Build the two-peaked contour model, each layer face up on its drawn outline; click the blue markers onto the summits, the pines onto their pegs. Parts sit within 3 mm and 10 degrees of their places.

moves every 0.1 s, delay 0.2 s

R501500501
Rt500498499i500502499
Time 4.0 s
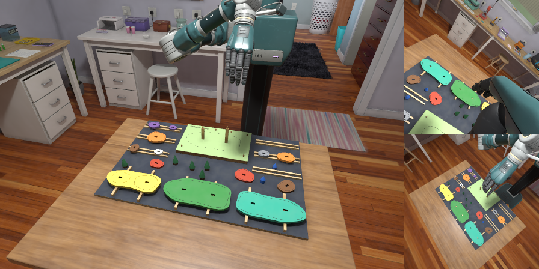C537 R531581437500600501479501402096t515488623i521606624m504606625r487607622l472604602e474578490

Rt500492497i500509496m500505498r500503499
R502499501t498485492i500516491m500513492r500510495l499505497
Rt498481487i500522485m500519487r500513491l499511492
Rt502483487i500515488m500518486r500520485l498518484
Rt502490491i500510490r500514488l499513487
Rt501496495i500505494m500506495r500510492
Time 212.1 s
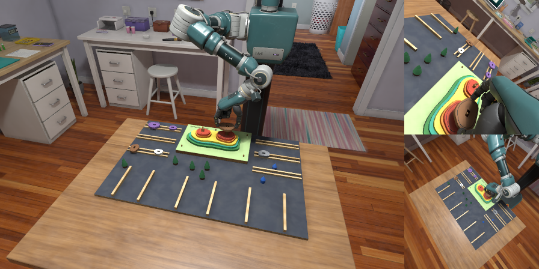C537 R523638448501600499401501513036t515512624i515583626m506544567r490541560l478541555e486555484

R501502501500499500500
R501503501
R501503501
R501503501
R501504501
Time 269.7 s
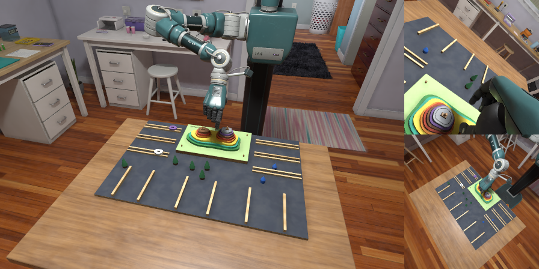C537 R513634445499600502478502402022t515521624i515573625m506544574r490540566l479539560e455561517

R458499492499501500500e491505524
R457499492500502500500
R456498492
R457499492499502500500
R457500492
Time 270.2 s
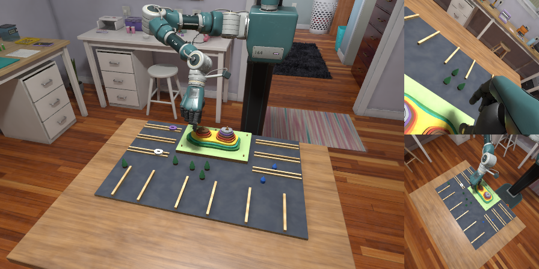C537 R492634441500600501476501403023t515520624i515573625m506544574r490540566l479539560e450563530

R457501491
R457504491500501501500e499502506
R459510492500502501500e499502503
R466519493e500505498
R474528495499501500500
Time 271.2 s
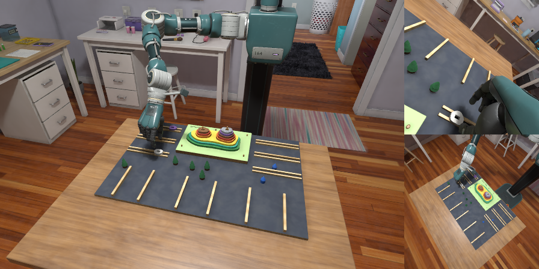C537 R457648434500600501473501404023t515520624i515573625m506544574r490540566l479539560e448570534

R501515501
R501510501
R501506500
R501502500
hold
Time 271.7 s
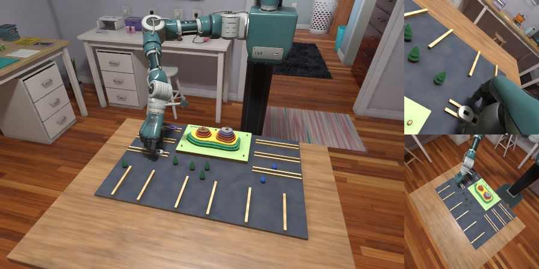C537 R456658434500600500472500404023t515520624i515573625m506544574r490540566l479539560e448574532

R501499501
hold
Rt500503500i500497500
Rt500508500i500491500
Rt500512500i501488500
Rt500505500i500497500
Rt500504499i500495498m500500499r500500499l500500499
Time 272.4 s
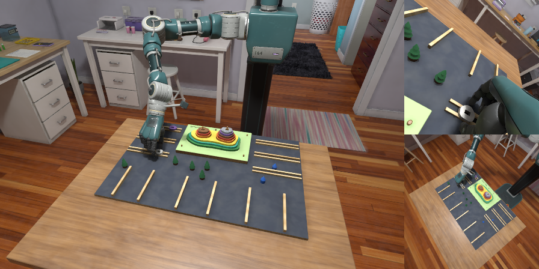C537 R456659434500600500472500404019t515523624i515570626m506544574r490540566l479539560e448574531

Rt501505498i501494498m500500497r500500497l500500497
Rt500506498i501492498
Rm500500497r500500497l501500497
Rm500500497r500500497l501501497
Rm500500497
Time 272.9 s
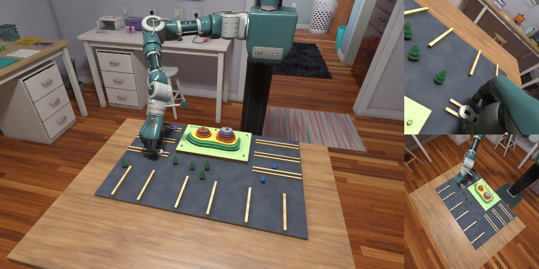C537 R456659434500600500472500404012t515528624i515565625m506544572r490540564l479539558e448574531

Ri501494499m500500497r500500497
Rt501507499m500500497r500501498l500501499
hold
R501498501
R501496501t501506499m500500499r500501499l500501499
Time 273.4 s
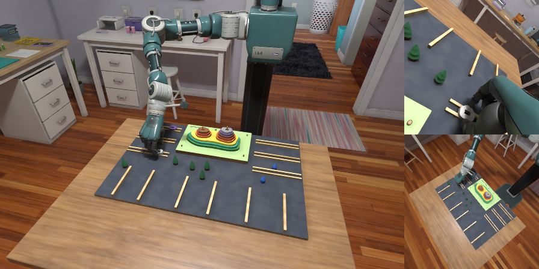C537 R456659434500600500472500404011t515528624i516564625m507544567r490541560l479540554e448574531

R501495501
R502493501
R502492501
R501491501
R501490501
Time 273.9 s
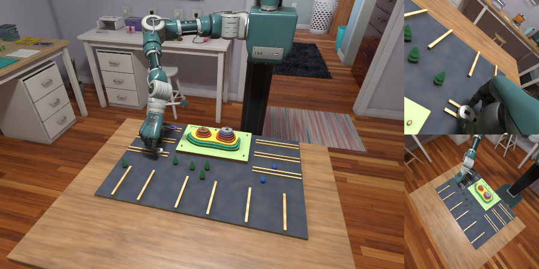C537 R456657434500600500472500404012t515528624i516564626m507544565r490542559l479541553e448574532

R501490501
R502491501
R501493501
R501495500
R501496500
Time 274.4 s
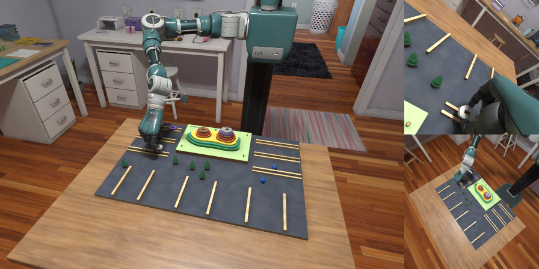C537 R456652434500600500472500404012t515528624i516564626m507544565r490542559l479541553e448573533

hold
hold
hold
R501497501
R502495501
R502491501
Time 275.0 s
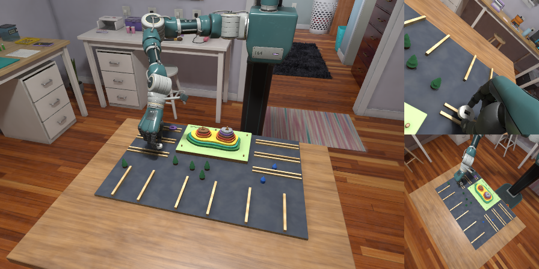C537 R456651434500600500472500404012t515528624i516564626m507544565r490542559l479541553e448572534

R503488502
R503483502e500493502
R505479501
R506474501
R508472502
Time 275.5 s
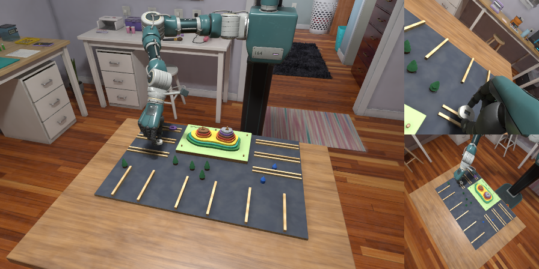C537 R457645435500600500472500404012t515528624i516564626m507544565r490542559l479541553e447571535

R516471504
R524474505501501500500
R531482506
R536491507500501500500
R539498509500501499500e502496494
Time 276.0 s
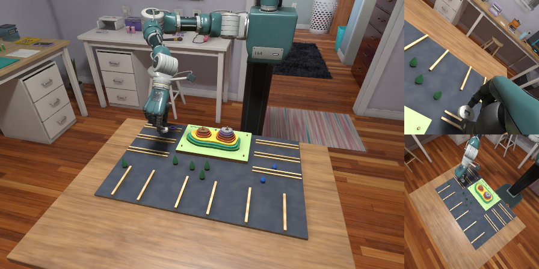C537 R464632436500600500472500404011t515528624i516564626m507544565r490542559l479541553e447567538

R540499509e502495492
R540500509501501500500e503496488
R540500509e503497487
R539501509500501499500e504498486
R539500509500501499500e505497484
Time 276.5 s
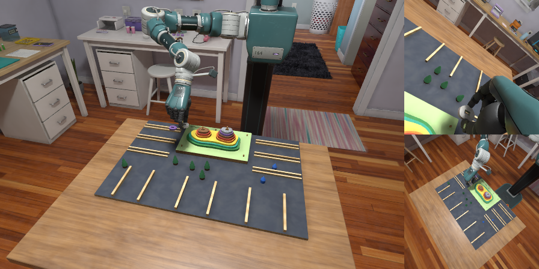C537 R484631440500600501470501405011t515528624i516564626m507544565r490542559l479541553e448565534

R539500509e506497482
R539501509e508497480
R539500509500501499500e509497478
R538500508e510496477
R536500507
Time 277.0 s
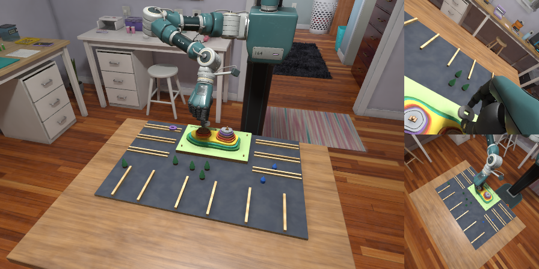C537 R503632444501600501469501405011t515528624i516564626m507544565r490542559l479541553e451564525

R532502508
R528501507
R523502505
R516505503
R509508502
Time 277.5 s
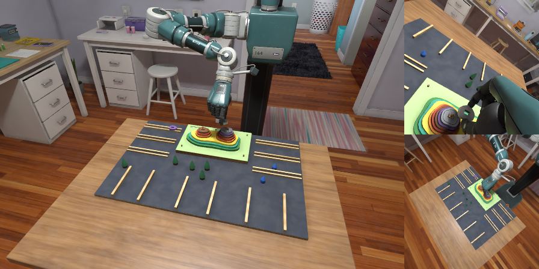C537 R519632447502600501468501405011t515528624i516564626m507544565r490542559l479541553e457562513

R504508502t502506498
R502506501
R501503501
hold
hold
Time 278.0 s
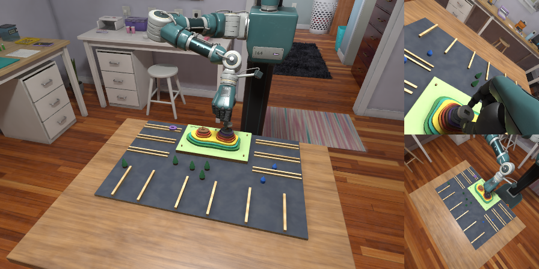C537 R523636448502600501468501405011t516528624i516564626m507544565r490542559l479541553e459564509

hold
R501500501500499501500
R501500500500498503500
R501500500500497504500
R501500500500497504500
R501502500500497503500t499506499
R501503500
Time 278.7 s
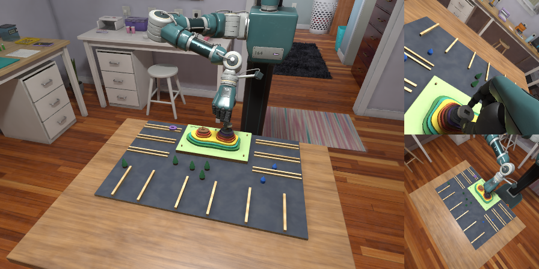C537 R522636448499600501470501404011t517528624i516564626m507544565r490542559l479541553e459564508

R501504500
R501504501e501499499
R501504501
R501503501
R501503501
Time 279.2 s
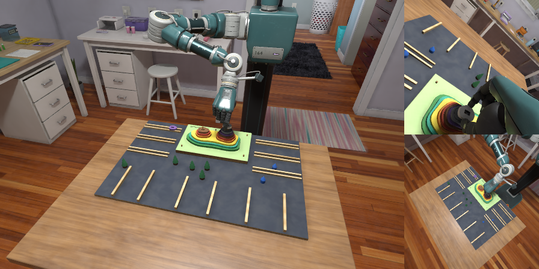C537 R522638448496600501473500404011t515528624i516564626m507544565r490542559l479541553e460564507

hold
hold
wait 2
R501499500500501499500
R501499500500501498500
R501500501500501497500
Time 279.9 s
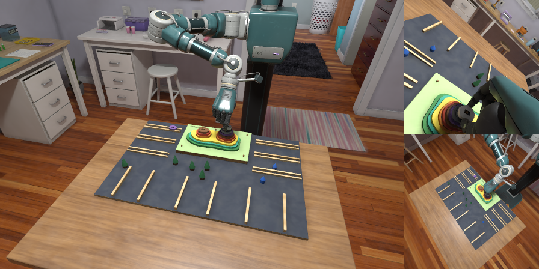C537 R522639448496600501473500404011t515528624i516564626m507544565r490542559l479541553e460564507

hold
R502501501
R502501501
R501502501
R500502501
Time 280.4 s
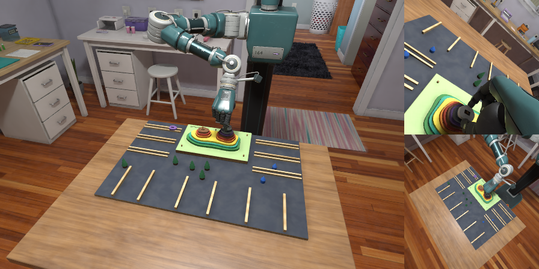C537 R522639448500600501472501404011t515528624i516564626m507544565r490542559l479541553e459565508

R501502501
R501502501
R501502501
hold
hold
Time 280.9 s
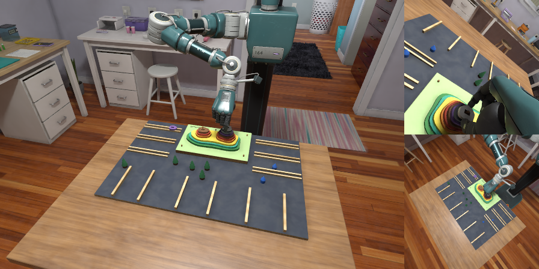C537 R522640448499600501472501404011t515528624i516564626m507544565r490542559l479541553e459565508

R502500500
hold
hold
R501500501t501506499i500494498
hold
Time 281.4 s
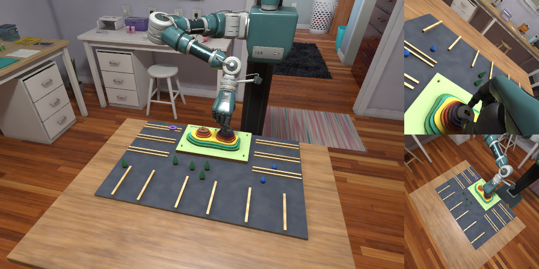C537 R522641448499600501472501404011t515528624i516564626m507544565r490542559l479541553e459566507

hold
R501500501
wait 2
R501500501t500503499i500497499
Rt500499500i500499500
Ri500501500
Rt500499500i500502500
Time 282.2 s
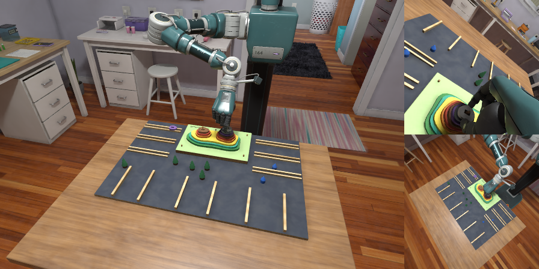C537 R522641448499600501472501404012t516528624i515564625m507544565r490542559l479541553e459566507

Rt500498500i500503500
Rt500497500i500503500
Rt500495500i500507500m500500502r500500502l500499502
Rm500500506r500498503l500498503
Ri500504500r500497504l500499502
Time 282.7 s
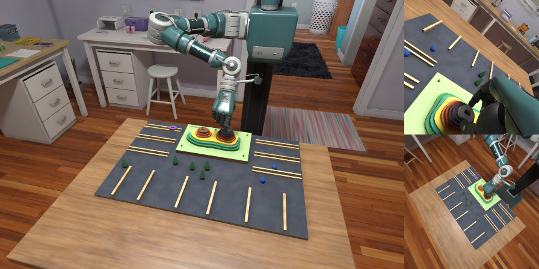C537 R522641448499600501472501404016t515525624i515567625m507544565r490542559l479541553e459566507

Rm500500506r500498503l500500502
Rr500500502l500500502
Rr500500502
R501498501r500500502l500500502
R501497501r500500502
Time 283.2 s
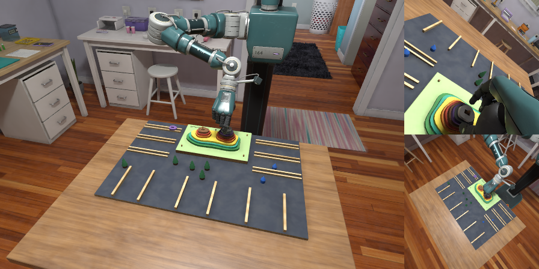C537 R522641448500600501472501404022t515521624i515573625m507544572r490539563l479540556e459566507

R501493501r500501502l500499502
R501489501
R501485501m499500501
R501485501
R501486500
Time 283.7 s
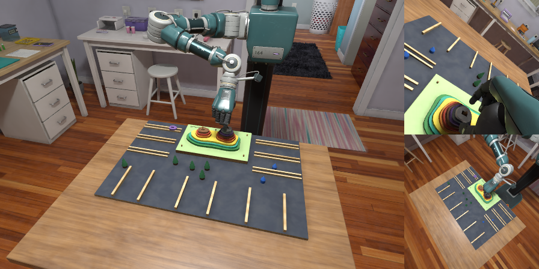C537 R522638448500600501472501404023t515521624i515573625m507544574r490540566l478539559e459565508

R501491500
R501495501
R501498501
hold
hold
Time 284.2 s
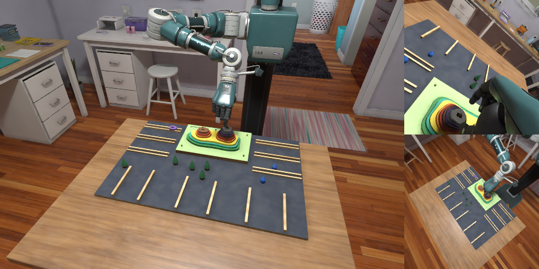C537 R522633448500600501472501404023t515521624i515573625m506544574r490540566l478539559e459562509

R499499501t500499500
R497499503
R493499505
R489500507e492499515
R484500509
R480500511500499500500
R474499513
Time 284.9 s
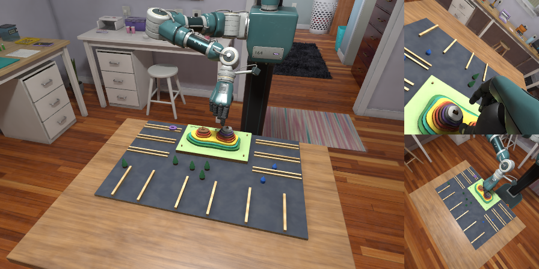C537 R519633449499600501472501404023t515520624i515573625m506544574r490540566l478539559e457562513

R470500516500499500500
R466500518500498500500
R462499519500498500500e485510555
R459499520500498500500e488511559
R459499521500497500500
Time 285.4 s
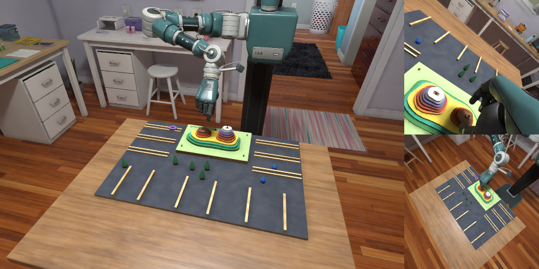C537 R505633456500600501474501404023t515520624i515573625m506544574r490540566l478539559e449566532

R459500521500497501500
R459500520500498501500
R460504520499498500500
R461510520499498500500
R466520518500498500500
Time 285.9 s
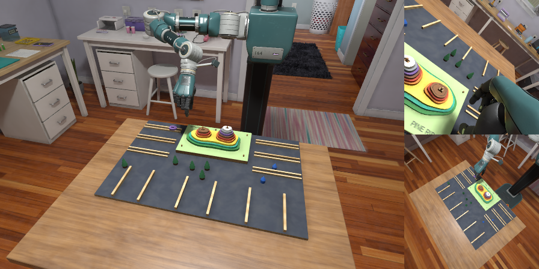C537 R483633467499600501478501402023t515520624i515573625m506544574r490540566l478539559e446573560

R473528514
R483534510
R491535506
R497531503
R500526501
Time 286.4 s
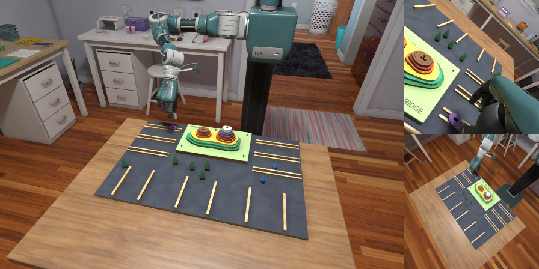C537 R468642474500600501480501402023t515520624i515573625m506544574r490540566l478539559e448579576

R501521500
R501517500
R501510500
R501506501
R502502501
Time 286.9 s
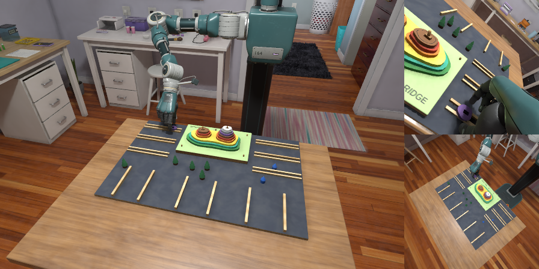C537 R466657475500600501480501402024t515520624i515573625m506544574r490540566l478539559e447578572

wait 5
R501499500
hold
hold
R501499500
hold
Rt500502500i500498500
Rt500508500i500493500
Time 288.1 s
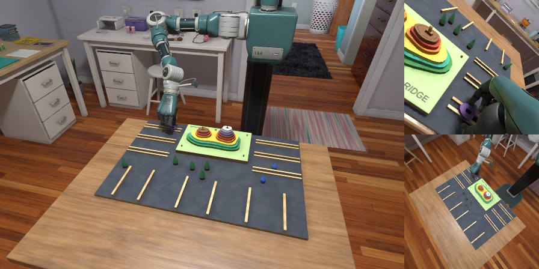C537 R466659475500600501480500402024t515520624i515573625m506544574r490540566l478539559e447578571

Rt500512500i500489500
Rt500511500i500489500
Rt500503499i500496499m500500499r500500499
Rt501504498i501495498m500500497r500500497l501501498
hold
